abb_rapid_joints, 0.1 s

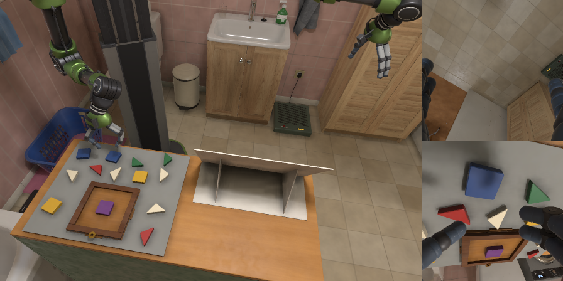R joints -24 -23 129 -39 -108 -55, 358 -186 92, 38 4 -92, 23 96 14, 56, tips 0 -37 135, 12 36 136, -12 36 136. L joints 45 89 1 -29 -111 -48, 546 752 387, 10 10 -99, -99 0 -10, 126, tips 0 75 145, 12 -74 147, -12 -74 147. Torso joints 753. Base. Camera 1108 -77 897, -60 26 -75, 36 93 3
T_ROB_R: MoveAbsJ [-23.9,-23.5,128.5,-38.6,-107.8,-55.0], vmax, fine, tool0;
T_ROB_R: g_MoveTo 56.0;
T_ROB_R: Set_thumb [0.0,-37.1,134.6];
T_ROB_R: Set_index [11.5,35.9,136.1];
T_ROB_R: Set_middle [-11.5,35.9,136.1];
T_ROB_L: MoveAbsJ [44.7,89.5,1.4,-29.0,-110.6,-48.0], vmax, fine, tool0;
T_ROB_L: g_MoveTo 126.1;
T_ROB_L: Set_thumb [0.0,75.2,145.4];
T_ROB_L: Set_index [11.5,-74.1,146.5];
T_ROB_L: Set_middle [-11.5,-74.1,146.5];
Set_torso [753.4];
Set_base [0.0,0.0,0.0];

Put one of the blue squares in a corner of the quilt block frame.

T_ROB_R: MoveAbsJ [-21.7,-23.4,129.1,-38.7,-108.4,-58.2], vmax, fine, tool0;
T_ROB_R: g_MoveTo 47.3;
T_ROB_R: Set_thumb [0.0,-32.1,131.6];
T_ROB_R: Set_index [11.5,31.9,133.1];
T_ROB_R: Set_middle [-11.5,31.9,133.1];
T_ROB_L: MoveAbsJ [44.7,89.3,1.7,-29.0,-110.7,-48.1], vmax, fine, tool0;
Set_base [0.1,0.0,0.0];
